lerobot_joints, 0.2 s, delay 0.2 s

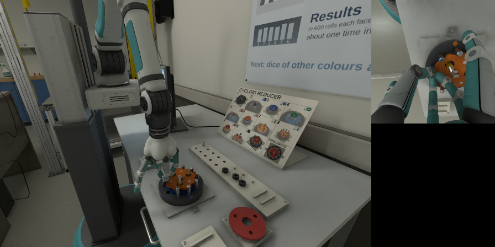R joints 69 36 126 0 18 -22, 207 -375 73, 0 0 -100, 69 -72 0, 6, tips 0 -9 146, 89 -29 145, 7 10 146, -8 10 146, -89 -29 145. Torso joints 671. Base. Camera 162 -835 436, 25 90 -37, 96 -28 -3
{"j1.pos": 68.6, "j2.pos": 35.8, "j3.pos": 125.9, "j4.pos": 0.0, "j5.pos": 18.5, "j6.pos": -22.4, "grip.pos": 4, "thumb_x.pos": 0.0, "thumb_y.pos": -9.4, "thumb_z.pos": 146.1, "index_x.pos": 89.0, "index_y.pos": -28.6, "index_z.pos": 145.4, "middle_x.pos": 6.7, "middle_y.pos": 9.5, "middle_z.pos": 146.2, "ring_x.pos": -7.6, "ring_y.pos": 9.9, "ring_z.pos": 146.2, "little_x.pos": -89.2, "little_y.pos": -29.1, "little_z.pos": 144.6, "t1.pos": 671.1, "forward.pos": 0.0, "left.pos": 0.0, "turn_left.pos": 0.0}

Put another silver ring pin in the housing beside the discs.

{"j1.pos": 68.6, "j2.pos": 36.4, "j3.pos": 125.7, "j4.pos": 0.0, "j5.pos": 18.0, "j6.pos": -22.4, "grip.pos": 0, "thumb_x.pos": 0.0, "thumb_y.pos": 5.2, "thumb_z.pos": 136.5, "index_x.pos": 89.8, "index_y.pos": -28.8, "index_z.pos": 145.0, "middle_x.pos": -2.6, "middle_y.pos": -2.0, "middle_z.pos": 136.8, "ring_x.pos": 1.7, "ring_y.pos": -1.7, "ring_z.pos": 137.2, "little_x.pos": -89.3, "little_y.pos": -29.0, "little_z.pos": 144.5, "t1.pos": 671.1, "forward.pos": 0.1, "left.pos": 0.0, "turn_left.pos": 0.0}
